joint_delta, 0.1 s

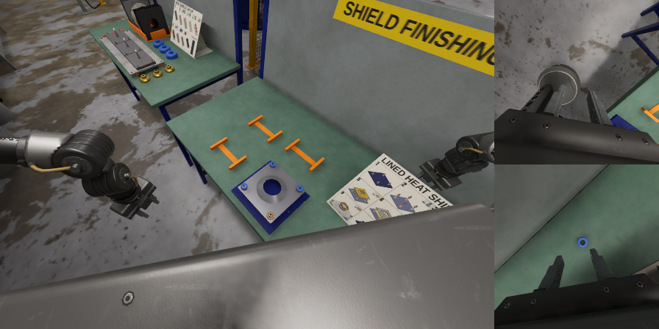R joints 66 78 -115 58 -41 8 -13, 308 -803 96, 1 -20 -98, -100 -6 0, 50. L joints 90 42 -118 132 -69 -18 51, 362 279 192, 0 0 -100, 82 -57 0, 42. Torso joints 941. Base. Head -10 58. Camera 118 -12 772, 52 -9 -85, -17 -98 0

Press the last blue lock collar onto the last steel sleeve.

R463488499456528529526500 L500501500499500500499500 B500500500
